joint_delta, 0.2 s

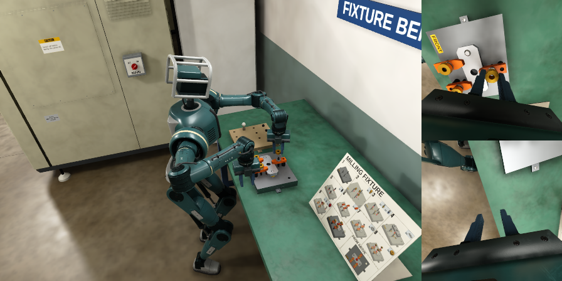R joints -24 107 36 130 109 -88 122, 321 -310 161, 0 0 -100, 96 28 0, 38. L joints 89 6 -79 80 87 -101 159, 463 -36 131, 0 0 -100, 100 -7 0, 27. Torso joints 370. Base. Camera 415 -1277 1085, -19 80 -57, 98 16 -11

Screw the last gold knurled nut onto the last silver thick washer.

L495494500500496507516473 B500500500
